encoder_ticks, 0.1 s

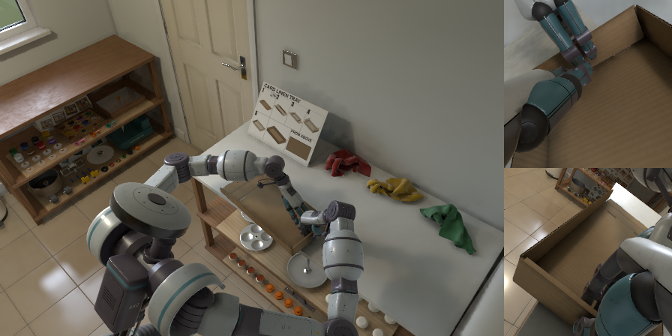R joints 91 48 -48 100 99 -84 -50, 702 -187 840, 0 0 -100, -6 100 0, 12, tips 24 43 152, 30 76 154, 7 74 152. L joints 106 31 -74 90 95 -64 -36, 758 -37 797, 0 -1 -100, -4 100 -1, 35, tips 73 -128 92, 38 -177 120, 7 -189 126. Torso joints 305. Base. Camera -144 -809 2293, 47 53 -71, 71 -70 -6
3078,2598,1502,3189,3174,1092,1479,12,24,43,152,30,76,154,7,74,152,3256,2402,1204,3075,3130,1320,1641,35,73,-128,92,38,-177,120,7,-189,126,305,0,0,2048

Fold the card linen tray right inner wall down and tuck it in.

3078,2596,1500,3188,3173,1091,1477,0,25,71,141,29,57,147,7,69,151,3260,2392,1199,3069,3123,1315,1647,35,73,-128,92,38,-177,120,7,-191,124,305,0,0,2048
